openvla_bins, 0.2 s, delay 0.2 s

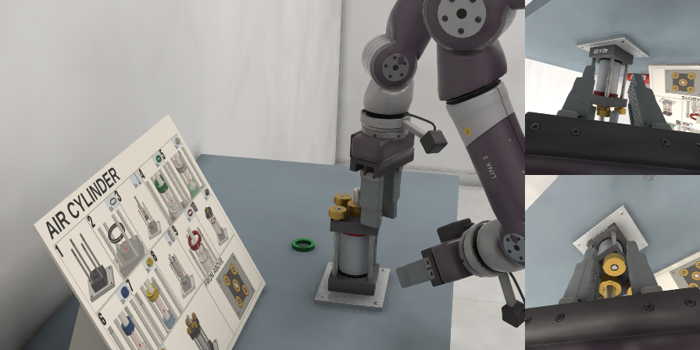R 168 55 1264, -1 94 35, -62 27 -74, 35. L 218 133 1207, -44 29 85, -85 18 -50, 42. Base. Camera 633, 1 -94 -35

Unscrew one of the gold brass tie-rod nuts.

125 128 128 126 213 160 94 128 128 128 128 128 128 113 128 128 128
